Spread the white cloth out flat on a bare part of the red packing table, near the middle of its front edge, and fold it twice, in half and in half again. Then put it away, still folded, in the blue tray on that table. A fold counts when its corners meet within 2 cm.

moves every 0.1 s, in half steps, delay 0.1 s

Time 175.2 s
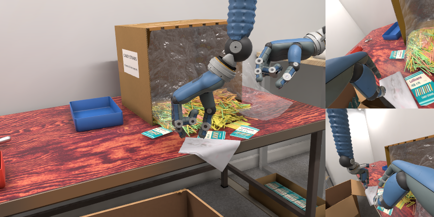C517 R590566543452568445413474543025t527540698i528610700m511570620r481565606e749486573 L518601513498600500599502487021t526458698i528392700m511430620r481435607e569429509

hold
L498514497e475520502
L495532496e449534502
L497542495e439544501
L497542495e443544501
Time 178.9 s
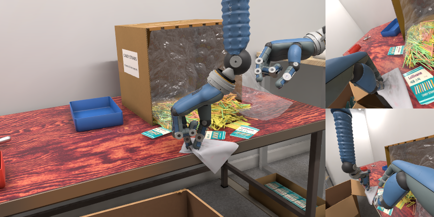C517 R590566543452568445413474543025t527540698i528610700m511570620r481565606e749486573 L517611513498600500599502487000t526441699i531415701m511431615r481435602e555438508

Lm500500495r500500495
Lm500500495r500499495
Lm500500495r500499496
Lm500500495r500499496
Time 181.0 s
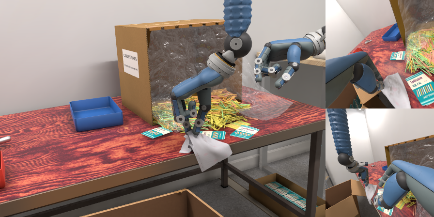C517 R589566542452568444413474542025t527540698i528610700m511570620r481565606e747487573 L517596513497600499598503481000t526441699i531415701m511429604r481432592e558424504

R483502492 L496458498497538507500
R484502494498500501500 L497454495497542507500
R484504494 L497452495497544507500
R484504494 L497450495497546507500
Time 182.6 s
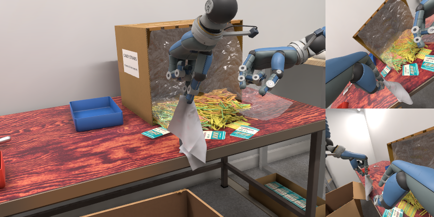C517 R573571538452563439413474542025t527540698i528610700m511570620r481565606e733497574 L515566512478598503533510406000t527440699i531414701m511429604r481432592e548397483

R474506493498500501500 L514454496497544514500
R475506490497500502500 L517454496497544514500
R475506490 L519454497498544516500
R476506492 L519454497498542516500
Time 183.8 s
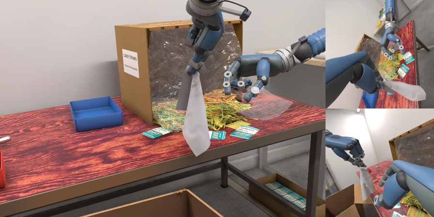C517 R559575534452559435413474542025t527540698i528610700m511570620r481565606e719505573 L522543511461589524454504411000t527440699i531414701m511429604r481432592e556380466

R476506492499502503500 L511466495499544510500
R477506491 L507468496500546507500
R477504491497500502500 L504474495499546506500
R477504494 L502478496500546504500
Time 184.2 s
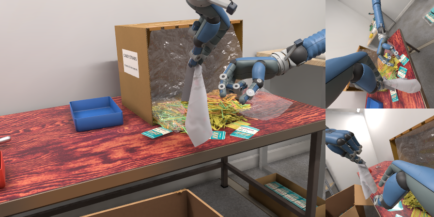C517 R555577533451558435413474542025t527540698i528610700m511570620r481565606e716508572 L524539512463587533434501425000t527440699i531414701m511429604r481432592e553376459

R477504491 L500482496499546503500
R478506492498500501500 L498484497500546500500
R481504493 L495486496500546500500
R484502494 L497488495500544500500
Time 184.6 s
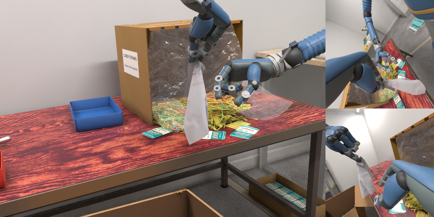C517 R551578532451557434413474542025t527540698i528610700m511570620r481565606e712509571 L524536511474586544415501448000t527440699i531414701m511429604r481432592e547376454

R487502494498502501500 L498488497498544501500
R488502496 L498488497498544501500
R491502497498500501500 L496488498497542499500
R488500496499500503500 L498490497497538499500
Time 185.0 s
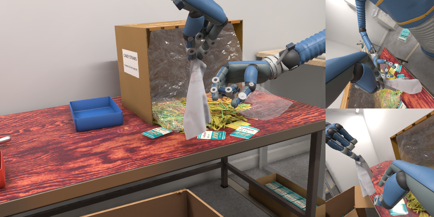C517 R548579531451556433413474542025t527540698i528610700m511570620r481565606e709511571 L524534511485586548404500471000t527440699i531414701m511429604r481432592e544378455

R488500496 L496492498499532498500
R490500495498500501500 L499494498500524500500
R494498494 L501494497500514500500
R498498497 L502496499
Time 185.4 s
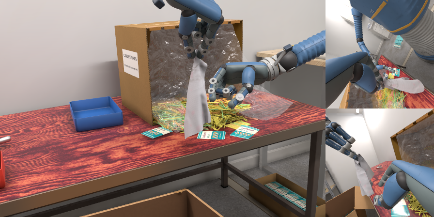C517 R546579531451555433413474542025t527540698i528610700m511570620r481565606e707512570 L523534511492586550401500484000t527440699i531414701m511429604r481432592e543380458

hold
hold
hold
hold
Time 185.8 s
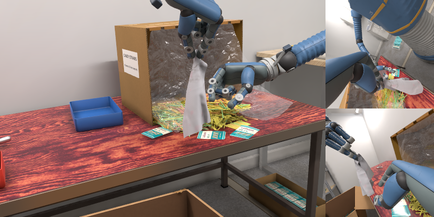C517 R546579531451555433413474542025t527540698i528610700m511570620r481565606e707512570 L523534511493587550401500484000t527440699i531414701m511429604r481432592e543380458

hold
hold
hold
hold
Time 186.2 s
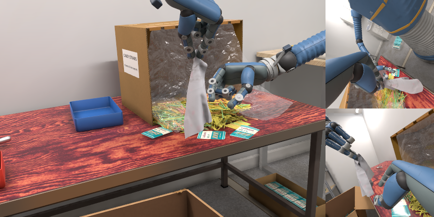C517 R546579531451555433413474542025t527540698i528610700m511570620r481565606e707512570 L523534511492587550401500484000t527440699i531414701m511429604r481432592e543380458

L504496500
R506496501 L507494500
R507496500 L508494502
hold
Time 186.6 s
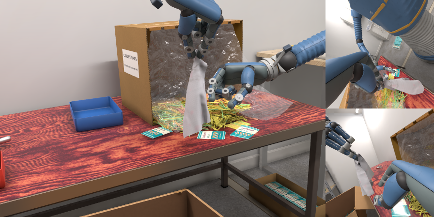C517 R546579531451555433413474542025t527540698i528610700m511570620r481565606e707512570 L524534511492587550401500484000t527440699i531414701m511429604r481432592e543380458

hold
hold
hold
hold
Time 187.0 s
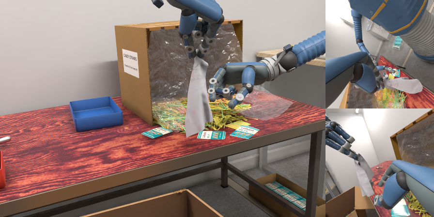C517 R547579531451555433413474542025t527540698i528610700m511570620r481565606e708512570 L524533512492587550401500484000t527440699i531414701m511429604r481432592e543380458

hold
hold
hold
hold
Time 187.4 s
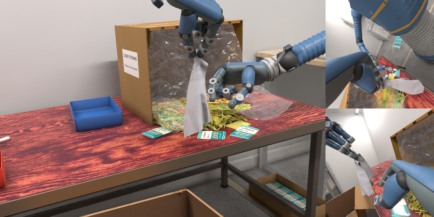C517 R547579531451555433413474542025t527540698i528610700m511570620r481565606e708512570 L524533512492587550401500484000t527440699i531414701m511429604r481432592e543380458

hold
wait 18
R486504493501498502500
R470512486501496502500
R451520479500494500500
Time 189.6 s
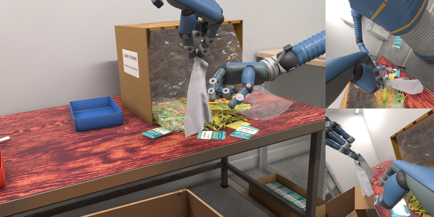C517 R545580531451555432413474542025t527540698i528610700m511570620r481565606e705513569 L524533512492587550401500484000t527440699i531414701m511429604r481432592e543380458

R443524475500494500500
R450522470500494500500
R466516465
R485510462
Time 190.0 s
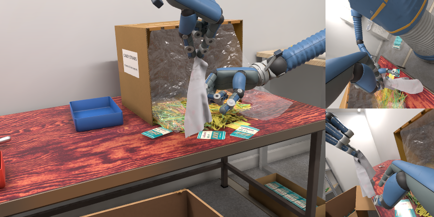C517 R537584527454554430411474538025t527540698i528610700m511570620r481565606e694515566 L524534512492587549401500484000t527440699i531414701m511429604r481432592e543379458

R498502461
R506498461
R508496461
R508498471
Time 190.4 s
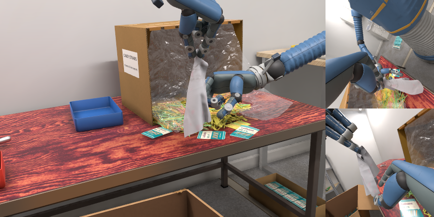C517 R535585521454555430411474538025t527540698i528610700m511570620r481565606e694518565 L524533511492587550401500484000t527440699i531414701m511429604r481432592e543379458

hold
hold
hold
hold
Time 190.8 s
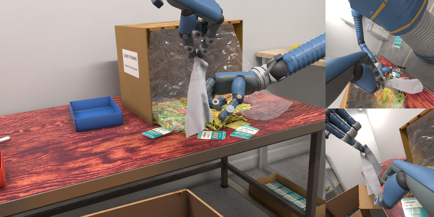C517 R536585518454555430411474538025t527540698i528610700m511570620r481565606e695519565 L524534511492587550401500484000t527440699i531414701m511429604r481432592e543380458

Rt499505500i500494500
hold
Rt500504500i501494500
Rt500504500i501494500
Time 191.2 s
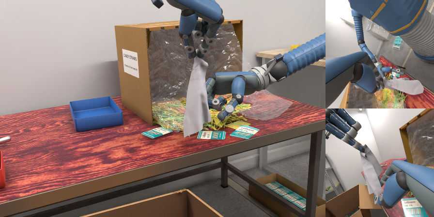C517 R536585518454555430411474538018t526544698i528605700m511570620r481565606e695519565 L524533511492587550401500484000t527440699i531414701m511429604r481432592e543380458

Ri501494500
Rt500503500i500494500
Rt500504500i500494500
Rt500504500i501494500
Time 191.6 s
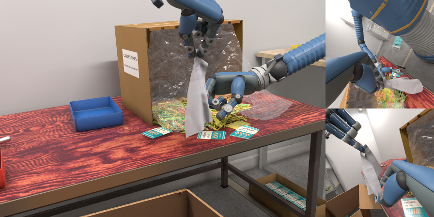C517 R536585518454555430411474538011t526547698i529597700m511570620r481565606e695519565 L524533511492587550401500484000t527440699i531414701m511429604r481432592e543379458

Rt500504500i501494500
Rt500504500i501494500
Rt500504500i501494500
Rt500504500i501494500
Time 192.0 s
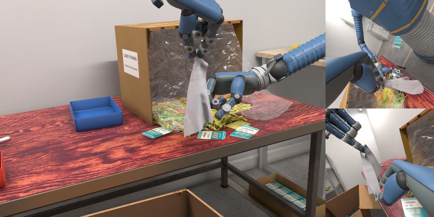C517 R536585518454555430411474538000t527553698i530589701m511570620r481565606e695519565 L524533511492587550401500484000t527440699i531414701m511429604r481432592e543380458

Rt500504500i501494499
Rt500504500i501494499
Rt499504500i500496499
Rt499505500
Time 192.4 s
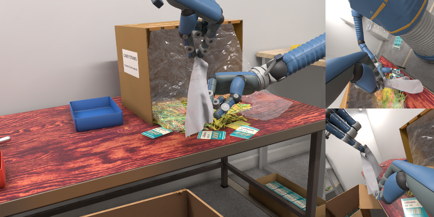C517 R536585518454555430411474538000t527557698i531583700m511570620r481565606e695519565 L524533511492587550401500484000t527440699i531414701m511429604r481432592e543380458

Rt500506500
Rt500507499
Rt501504499m500500499
Rt501507498i501492498m500500497r500500497
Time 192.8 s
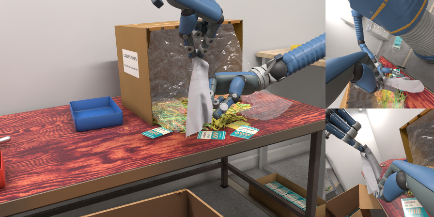C517 R536585518454555430411474538000t526560699i530585701m511570620r481565606e695519565 L524533511492587550401500484000t527440699i531414701m511429604r481432592e543380458

Rt501510497i502489497m500499495r500500495
Rt501511497i502489497m500499495r500500495
Ri502489497m500500495r500500495
Rm500500495r500501495
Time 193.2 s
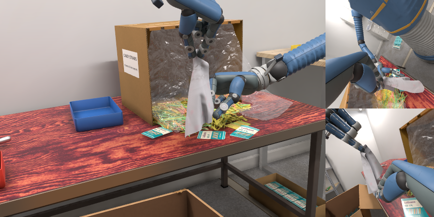C517 R536585518454555430411474538000t526559699i531583700m511569614r481565601e695519565 L524533511492587550401500484000t527440699i531414701m511429604r481432592e543380458

Rm500500495r500501496
Rt501513496i502489496m500500495r500501496
Rm500500495r500501496
Ri501490497m500500495r500501496
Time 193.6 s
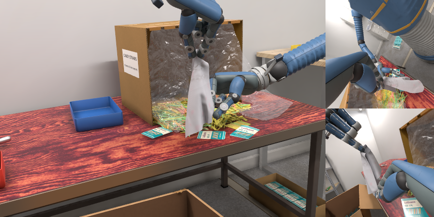C517 R536585518454555430411474538000t527558699i532581700m511569607r481566595e695519565 L524533511492587550401500484000t527440699i531414701m511429604r481432592e543380458

Rm500501496r500501496
Rr500502497
Rm500502498
Rm500502498
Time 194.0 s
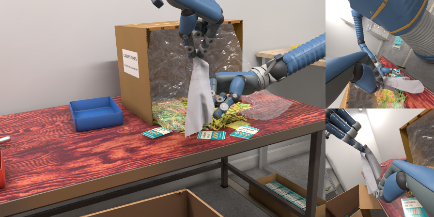C517 R536585518454555430411474538000t526558699i531582700m511570603r481569590e695519565 L524533511492587550401500484000t527440699i531414701m511429604r481432592e543380458

hold
hold
hold
hold
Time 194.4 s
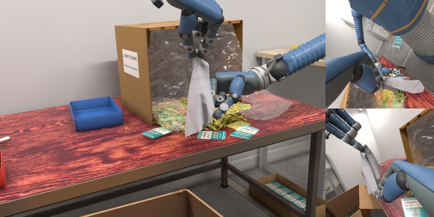C517 R536585518454555430411474538000t526558699i531582700m511572601r481569590e695519565 L524533511492587550401500484000t527440699i531414701m511429604r481432592e543380458

hold
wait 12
R502494496503502501500 L497498492501494497500
R502490492504504500500 L491500487501488494500
R500486486509506499500 L483502478502480492500
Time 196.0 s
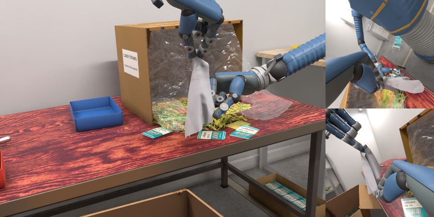C517 R536585517453556431412474539000t526558699i531582700m511572601r481569590e695519565 L523534511492587549402502482000t527440699i531414701m511429604r481432592e542380457

R500484481511508498500 L477504472502474489500
R500480474513510499500 L473506465503468486500
R500478474513512499500 L470508460504464483500
R499476472513512499500 L466508458502462482500
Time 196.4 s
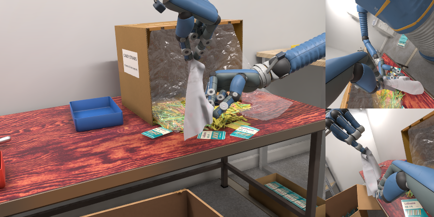C517 R535583515451560437413472541000t526558699i531582700m511572601r481569590e697519565 L519535507491587549406508468000t527440699i531414701m511429604r481432592e534381452

R500476474513512499500 L465508456502460482500
R500476471515510497500 L463508457502458482500
R500476471516512499500e496516491 L465510456502458482500
R499476472516512499500e494520487 L465510456502458482500
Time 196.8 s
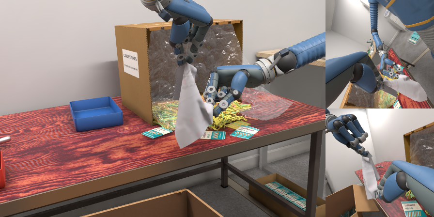C517 R534579511447567447416470545000t526558699i531582700m511572601r481569590e698520565 L512537499489587548419520445000t526440699i531414701m511429604r481432592e525383444

R499478469513512499500 L465510456502460482500
R499480472513512499500 L465516456502460482500
R499484472513512499500 L466522458502460482500
R500488474516512499500 L467530460502460482500
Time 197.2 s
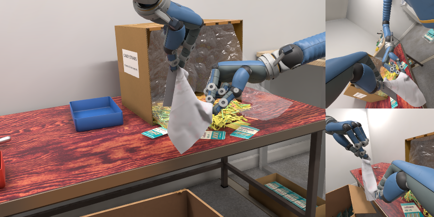C517 R534577507445571456419467549000t526558699i531582700m511572601r481569590e697524562 L506539493488587547434529430000t526440699i531414701m511429604r481432592e516387436

R499490472516512499500 L468538461502458482500
R500496474516512499500 L471546462502458482500
R499500477515512497500 L471554462501458483500
R499504477513512499500 L471560462501460483500
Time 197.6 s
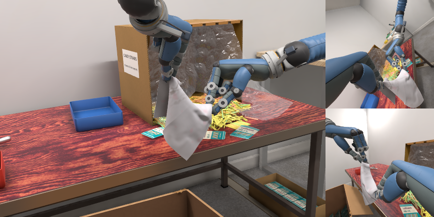C517 R533576504443575467422464551000t526558699i531582700m511572601r481569590e694528559 L500546487487588546456536418000t526440699i531415701m511429604r481432592e506394430

R499506477513512499500 L472566464502460482500
R501510476515512497500e472532471 L473570462502458482500
R500510478516512499500e470532469 L473572462504458483500e432586446
R499510477516512499500e468530468 L473572462504458483500e435588444
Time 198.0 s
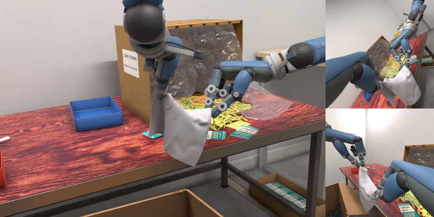C517 R532578501442578477426460554000t526558699i531582700m511572601r481569590e690533555 L495558481487589544481541411000t526440699i531415701m511429604r481432592e494407422

R500512478515512497500e465526468 L474572464504460483500e440588444
R500512478515512497500 L473572465501460483500e447588444
R500512478515512497500 L474570467501460483500e454586444
R500510481513512499500 L478564469502464484500e461578447
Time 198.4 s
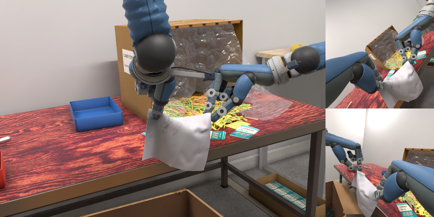C517 R532581498442580489429456555000t526558699i531582700m511572601r481569590e686537550 L490571475486590542506543410000t525440699i531415701m511429604r481432592e485421412

R501508483512510500500 L482554471501468487500
R500506486509508499500 L485542476502474489500
R501502490508506497500 L489530483500480493500
R501500494 L495518489500488496500
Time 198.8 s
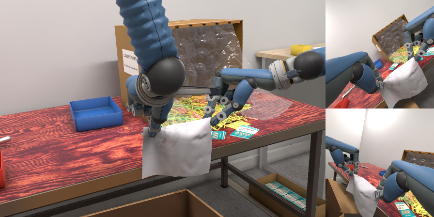C517 R532582496442581497432453556000t526558699i531582700m511572601r481569590e682540546 L486580471486590541526543413000t525440699i531415701m511429604r481432592e481431405

hold
L501498497
hold
hold
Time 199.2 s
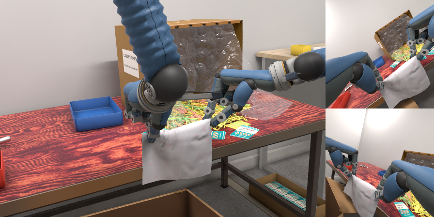C517 R532583496443582499432453557000t526558699i531582700m511572601r481569590e681540546 L485582470486591540529542414000t525440699i531415701m511429604r481432592e480432405

hold
hold
hold
hold
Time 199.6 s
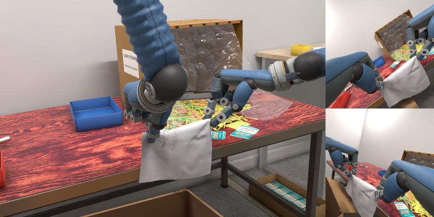C517 R531583496443582499432453557000t526558699i531582700m511572601r481569590e681540546 L485582470486591540529542414000t525440699i531415701m511429604r481432592e480432405

hold
hold
hold
hold
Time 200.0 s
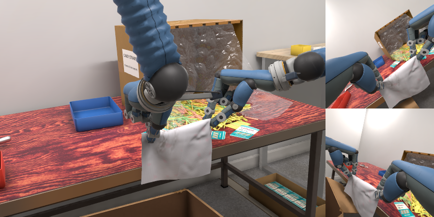C517 R531583496443582499432453557000t526558699i531582700m511572601r481569590e681540546 L485582470486591540529542414000t525440699i531415701m511429604r481432592e480432405

hold
hold
R498512511503502501500 L499506510506500501500
R492530524503502498500 L495518522509500503500
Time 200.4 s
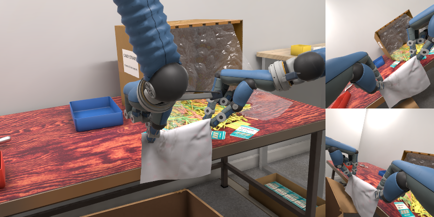C517 R531583496443582499432453557000t526558699i531582700m511572601r481569590e681540545 L485582470486591540529542414000t525440699i531415701m511429604r481432592e480432404

R486550540505504497500 L491534534515500505500
R479560552505504497500e492506491 L488542544519500507500
R475564561507504496500e492506491 L483546551522500508500
R475560564507504496500 L481544552522500508500
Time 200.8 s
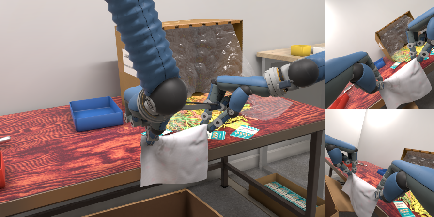C517 R528591503444583502432453557000t526558699i531582700m511572601r481569590e680541545 L484588477484587547528550418000t525440699i531415701m511429604r481432592e477447395

R479544556505504497500 L482532545519500507500
R483526544503504498500 L485520531515500505500e504588426
R488512534 L490510525512500504500e509576430
R490506528503502498500e492496498 L490508521511500502500e514570426
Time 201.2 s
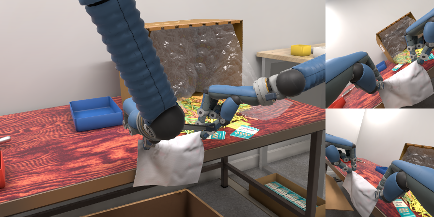C517 R525599512446584505432453557000t526558699i531582700m511572601r481569590e679540545 L480594485481581555526558423000t525440699i531415701m511429604r481432592e476463383

R490506528e486496497 L486506519509498503500e510558453
R487506528e483494496 L486506519509500503500e502544492
R485508536503502498500e486494497 L485508524509500503500e489530550
R480508544503504498500e477488498 L486512533512500504500e480524598
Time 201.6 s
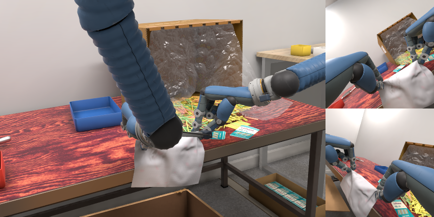C517 R522601518448585507432453556000t526558699i531582700m511572601r481569590e678539545 L478596489479577560525564427000t525440699i531415701m511429604r481432592e477470379

R478508550e476486499 L484516541513500506500e478526631
R474510555504504500500e473484498 L483520547513500506500e482534635
R472512561503504498500e473484498 L481520555513500506500
R469510566505502497500e470484498 L479518559509500503500
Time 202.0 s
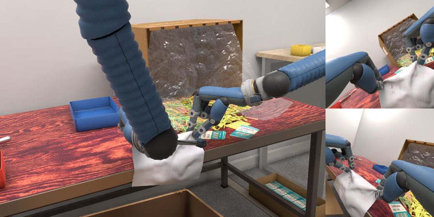C517 R518603526449585509432453557000t526558699i531582700m511572601r481569590e674537545 L474599496478572565523569432000t525440699i531415701m511429604r481432592e474475398

R467508571 L480512561507500503500
R467506571504502500500 L479508559
R469506570504504500500 L478506557
R474506562 L479508552497498499500
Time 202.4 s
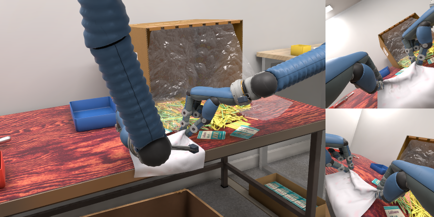C517 R513605537451586512432453556000t526558699i531582700m511572601r481569590e670534546 L471602506477569569522572435000t525440699i531415701m511429604r481432592e475479409

R479504549e472492490 L482512542493498500500
R487504535e481498489 L489514531489498498500
R495504518e485502488 L495514518483498496500
Re488504489 L499512510476498492500
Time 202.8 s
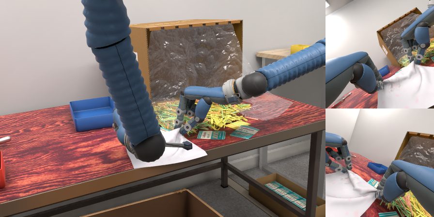C517 R509607546451586513432453557000t526558699i531582700m511572601r481569590e668532545 L467605513478572566524570432000t525440699i531415701m511429604r481432592e475478414

R503500501 L500508504469496489500
R503498498502500499500 L499502506464496488500
L502498506460496486500
L500496507457496485500
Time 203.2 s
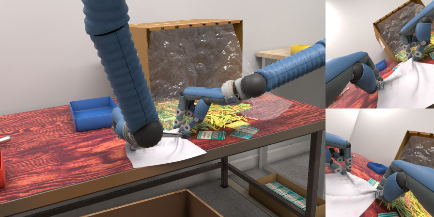C517 R509607546451586513432453556000t526558699i531582700m511572601r481569590e668532545 L467608514481583552529555422000t525440699i531415701m511429604r481432592e474469414

L503496508456496483500
R503496501 L501494509456496483500
L501496509456496483500
L498494508459496484500
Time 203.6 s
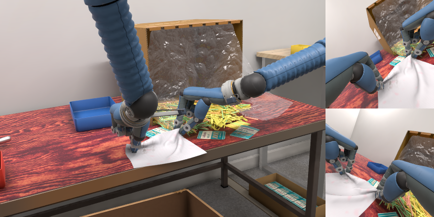C517 R509608546451586513432453556000t526558699i531582700m511572601r481569590e667532545 L467609514489595529535531412000t525440699i531415701m511429604r481432592e476455422

L498496508462496486500
L498494508466496488500
L499496506473496491500
L500496504480498494500
